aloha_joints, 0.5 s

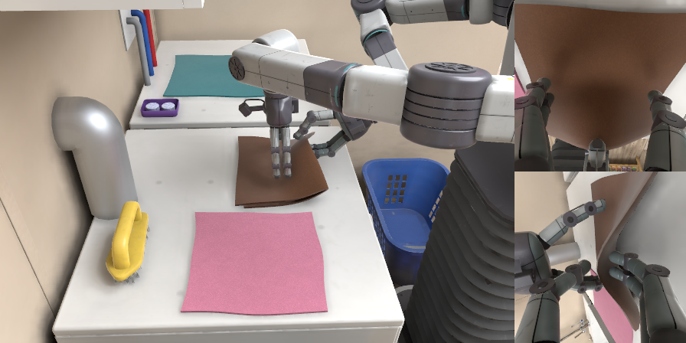R joints 82 43 -112 134 -1 -90 -73, 531 -102 82, 86 -2 -51, -51 1 -86, 24, tips 0 -21 145, 12 20 146, -12 20 146. L joints 99 -4 -103 49 -78 84 -40, 585 -104 54, -7 2 -100, -3 -100 -1, 126, tips 0 76 145, 12 -74 147, -12 -73 147. Torso joints 232. Camera 663 720 631, -2 -79 -61, -100 3 0
[1.732, -0.068, -1.805, 0.851, -1.358, 1.458, -0.706, 1.00, 0.000, 0.076, 0.145, 0.012, -0.074, 0.147, -0.012, -0.073, 0.147, 1.435, 0.757, -1.963, 2.335, -0.020, -1.568, -1.280, 0.19, 0.000, -0.021, 0.145, 0.012, 0.020, 0.146, -0.012, 0.020, 0.146, 0.232]

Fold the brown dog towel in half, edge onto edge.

[1.705, -0.072, -1.851, 0.855, -1.346, 1.407, -0.703, 1.00, 0.000, 0.075, 0.146, 0.012, -0.074, 0.146, -0.012, -0.074, 0.147, 1.435, 0.756, -1.963, 2.334, -0.020, -1.567, -1.279, 0.19, 0.000, -0.021, 0.145, 0.012, 0.020, 0.146, -0.012, 0.020, 0.146, 0.233]
